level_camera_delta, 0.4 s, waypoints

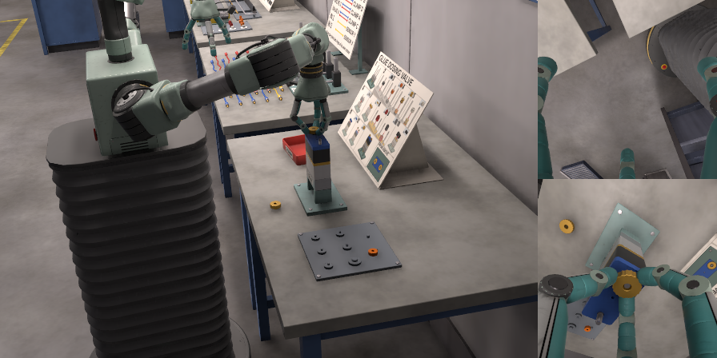R 71 668 1589, 0 100 0, 98 0 21, 23, tips 0 -20 145, 17 10 145, -17 9 145. L -232 540 2026, 0 100 0, 25 0 -97, 142, tips 0 82 147, 71 -41 147, -71 -41 147. Base. Camera 864, -3 45 89, 100 7 0

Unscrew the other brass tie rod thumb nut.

R500499500500487500485t500513494i484488491m519492490 L500500500
